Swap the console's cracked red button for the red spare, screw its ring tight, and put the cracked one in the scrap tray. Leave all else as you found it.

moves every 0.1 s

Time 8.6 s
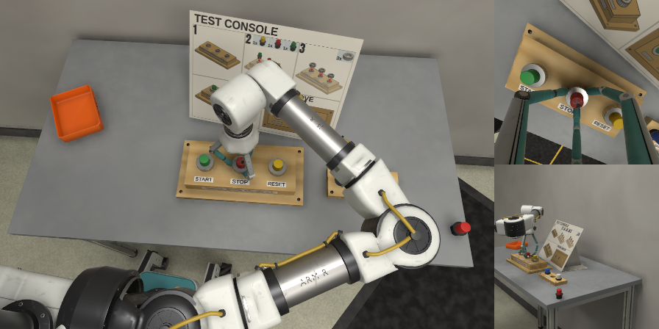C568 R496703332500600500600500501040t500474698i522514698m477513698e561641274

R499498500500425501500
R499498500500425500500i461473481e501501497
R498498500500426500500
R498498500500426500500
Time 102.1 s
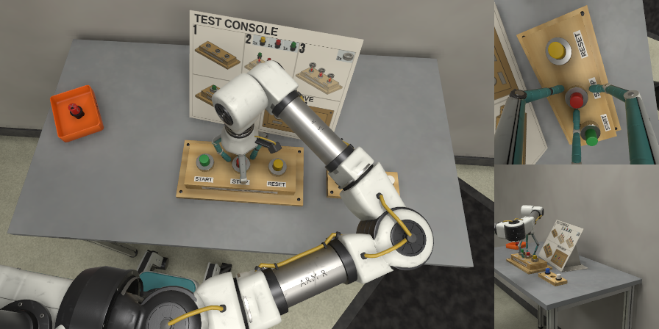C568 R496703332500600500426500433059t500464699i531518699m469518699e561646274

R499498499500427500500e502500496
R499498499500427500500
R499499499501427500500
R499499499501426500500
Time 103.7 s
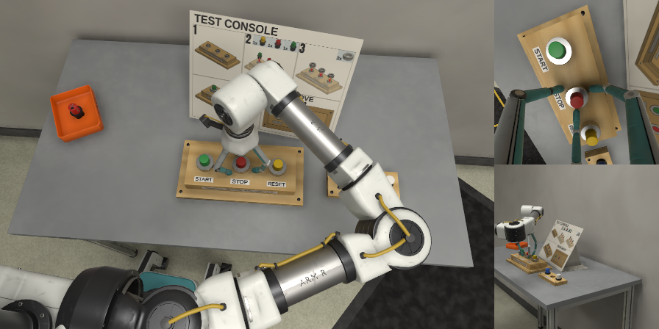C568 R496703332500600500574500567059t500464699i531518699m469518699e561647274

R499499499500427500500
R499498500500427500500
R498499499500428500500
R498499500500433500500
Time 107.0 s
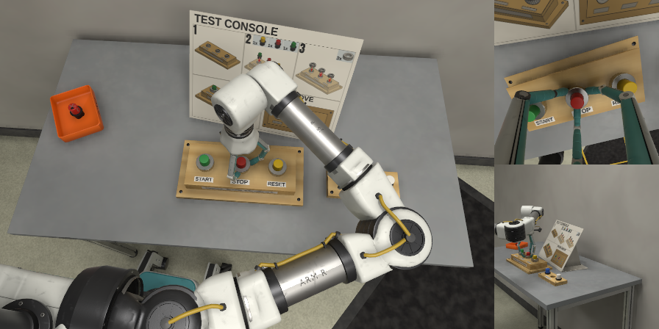C568 R496704332500600500564500423039t500475698i523513698m478514699e561646274

R499498498500573500500
R499498498500573500500
R499498498500573500500e500498498
R499498498500573500500
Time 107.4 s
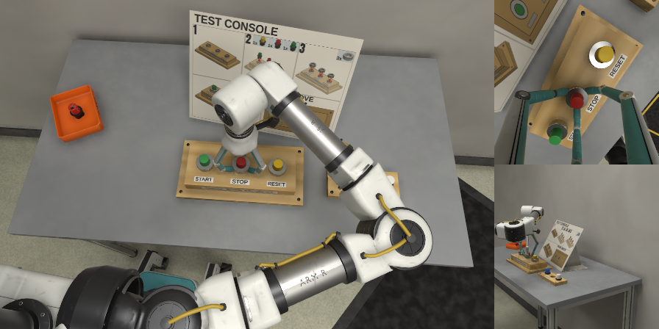C568 R496704332500600500490500400039t500475698i523513698m478514699e561647274

R498498498500574500500
R498498498500574500500
R498498498500574500500
R498498499500573500500e501498497
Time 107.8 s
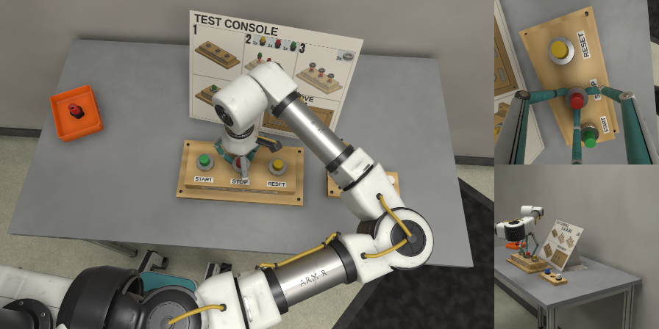C568 R496704332500600500417500445039t500475698i523513698m477514699e562646274

R498498499500573500500
R498498499500572500500
R498498499500567500500t500531489i457479480m541474480
R498498499500559500500
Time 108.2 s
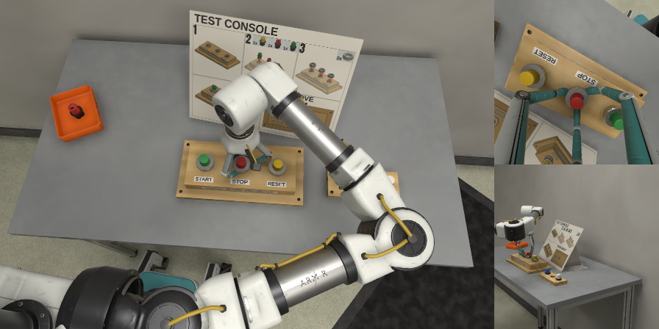C568 R496704332500600500402500518039t500475698i523513698m477514699e562646274

R498498499500541500500
hold
hold
hold
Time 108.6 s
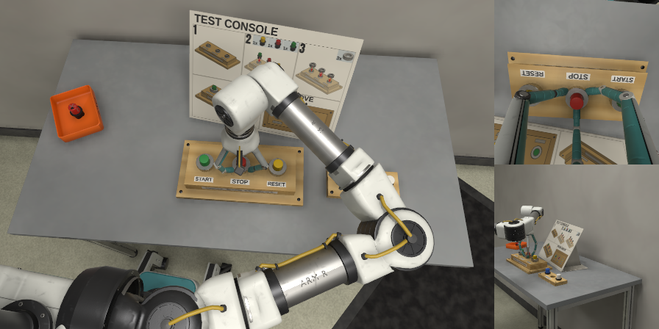C568 R496704331500600500414500551039t500475698i522514698m477514699e561646274

hold
hold
R498498500500499500500t500524493i467483487m533481487
R498498500500497500500t500508498i489494497m512493497
R498498500500495500500t500499500i501500500m499500500
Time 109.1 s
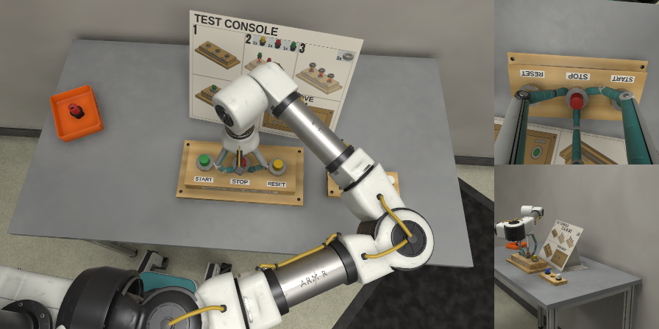C568 R496704332500600500413500550041t500474698i523514699m476513699e561646274

R498498499500491500500t500499500i501501500m499501500
R499498499500479500500t500499500i501501500m499501500e500497498
R499498499500465500500t500499500i501501500m499501500
R499499499500449500500t500495500i505503500m495503500
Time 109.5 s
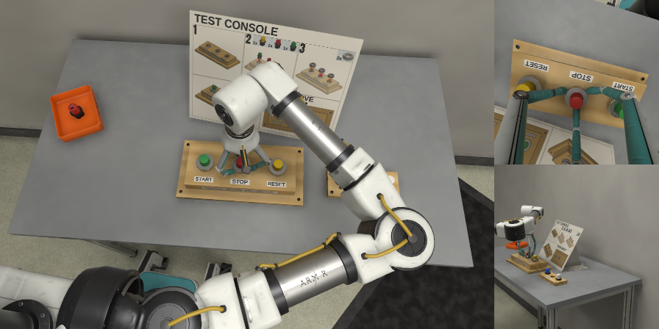C568 R496704332499600500404500528047t500471698i525515699m474515699e561645274

R499499499500438500500t500493500i506503500m495504500
R499499499500431500500t500493501i505502501m496503500
R499499499500428500500t500497501e501500497
R498499499501427500500t500500501
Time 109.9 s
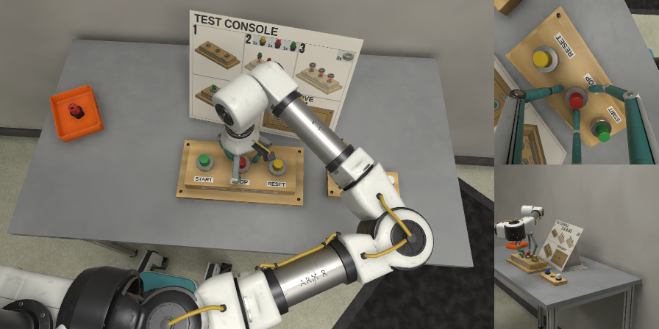C568 R496704332499600499410499457059t500463699i531518700m469518699e561646274

R498499499501427500500
R499499499501426500500
R499499500500426500500
R499498500500426499500
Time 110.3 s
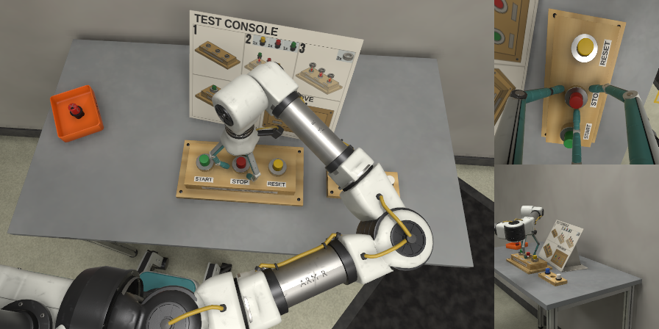C568 R496704332499600500458500409059t500464699i531518700m469518699e561646274

R499498499500426499500e501500498
R499499499501426500500
R499499499500426500500
R499499499500427500500
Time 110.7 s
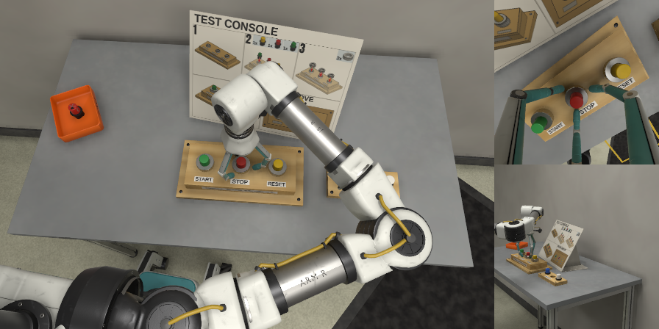C568 R496704332500600500544500410059t500464699i531518700m469518699e561647274

R499499499500427500500
R499499499500426500500e501499497
R499499499500426500500
R499498499500426500500
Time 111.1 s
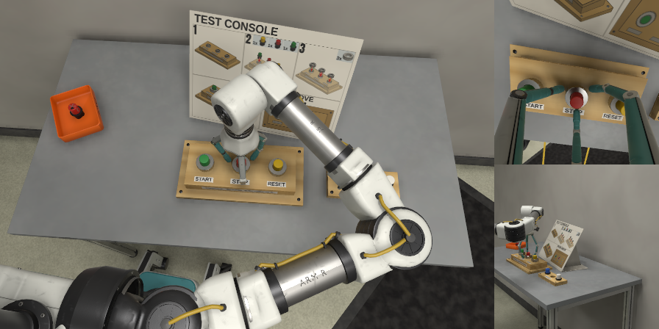C568 R496704332500600500591500459059t500464699i531518700m469518699e561647274

R499498499500426500500
R499498499500426500500
R498499499500427500500
R498499500500433500500e502500496
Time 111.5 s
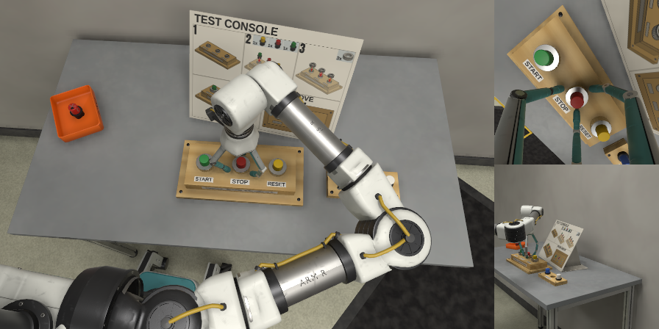C568 R496704331500600500590500544059t500464699i531518700m469518699e561647274

R498499500500442500500
R499499500500460500500
R499499499500477500500
hold
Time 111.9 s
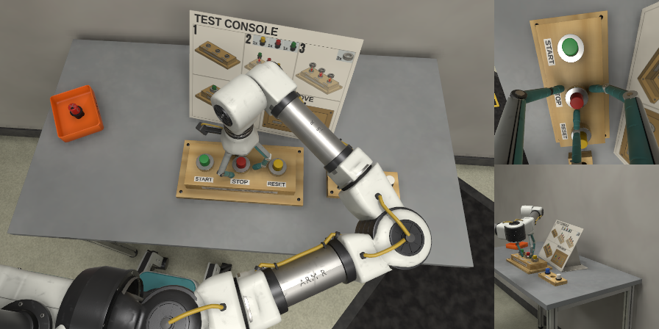C568 R496704332500600500563500577059t500464699i531518700m469518699e561647274

hold
hold
hold
R499499499500501500500t500503500i498498500m502499500
R499498499500503500500t500508500i493496500m507496500
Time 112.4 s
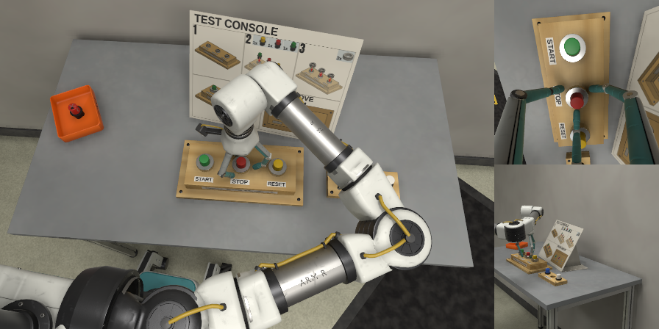C568 R496704332500600500562500579058t500465700i530518700m469518699e561647274

R499498500500505500500t500511500i491494500m510494500
R499498500500510500500t500505499i493496499m506497499
R499499500500521500500t500515495i480489493m518489494
R499499499500535500500t500528490i464480485m534480486
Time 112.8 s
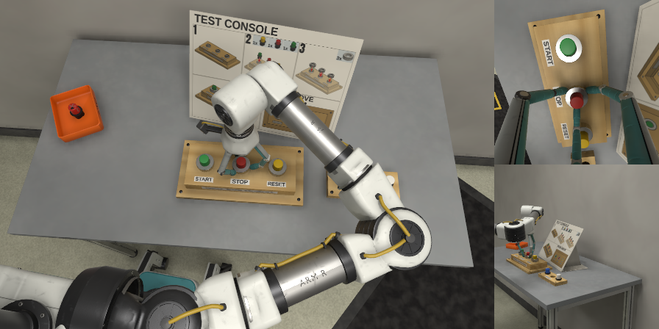C568 R496704332500600500567500574044t500472699i525514700m476514699e561647274

R499499499500551500500t500535487i456476479m541476481
R499498499500562500500m541476481
R499498499500569500500t500533488e500497498
R499498499500572500500
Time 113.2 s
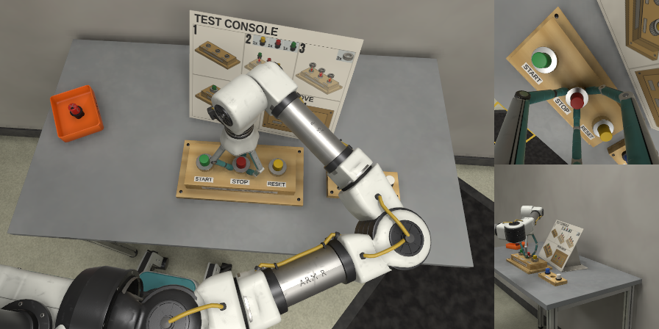C568 R496704332500600500598500521040t500474698i523513699m477514698e561647274

R499498499500574500500
R499498499500574500500
R499498499500574500500
R499498499500574500500e500498498
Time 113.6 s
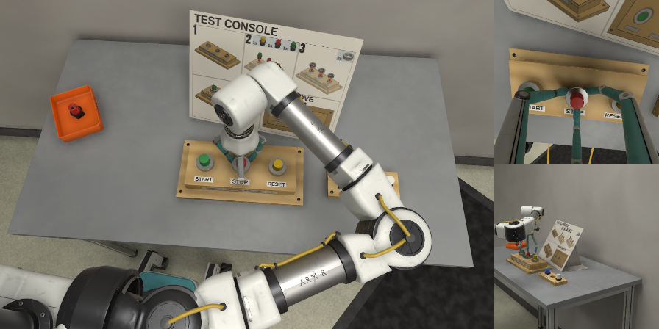C568 R496704332500600500584500446040t500474698i523513699m477514698e561647274

R499498499500574500500
R499498499500574500500
R499498499500574500500
R499498499500574500500
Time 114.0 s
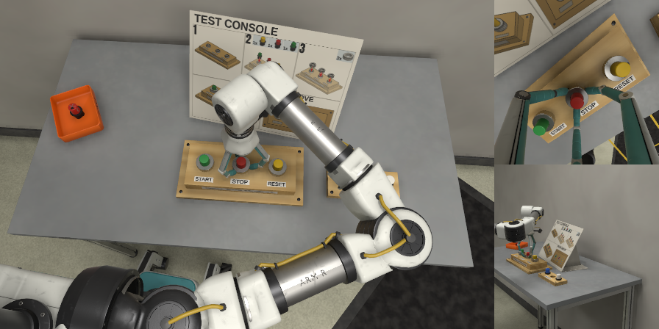C568 R496704332500600500521500402040t500474698i523513699m477514698e561647274

R499498499500574500500e500498498
R499498498500573500500
R499498498500569500500
R499498498500563500500
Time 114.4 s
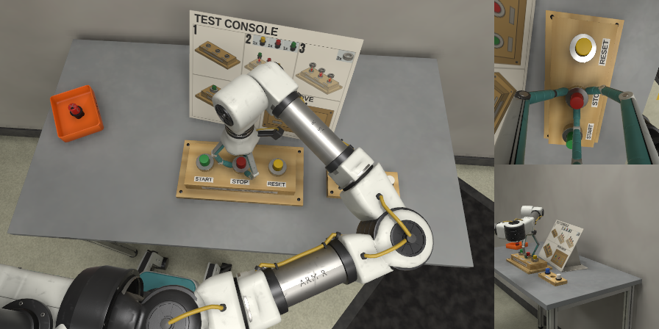C568 R496704332500600500446500416040t500474698i523513699m477514698e562646274

R498498499500555500500
R498498499500548500500
R498498498500540499500m539473481e501497498
R499498498500532499500i454480479m537472481
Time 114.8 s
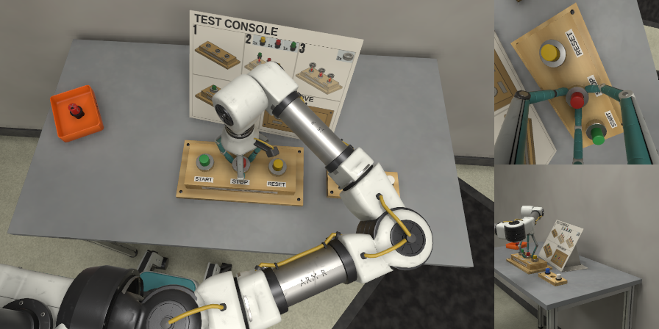C568 R496704332500600500410500456040t500474698i526510699m480516698e562646274

R499498497500522500500i453482479m535470481
Ri453485480m534467481
Rt500532489i452488480m533464481
Ri451489480m532462480
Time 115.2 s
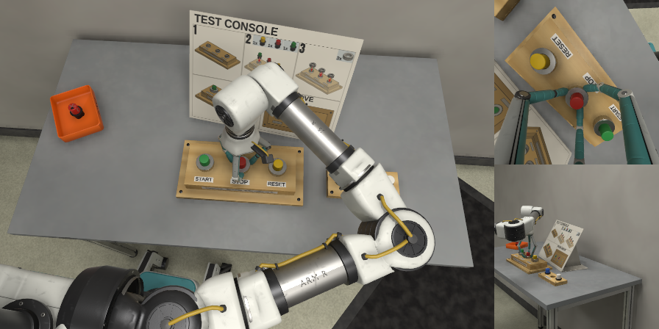C568 R496704332500600500404500473040t500475698i526507698m481519698e562646273

Ri451491480m532461480
Ri451492480m531460480
Rt500524492i464487486m529473486
Rt500508498i487498497m509489497
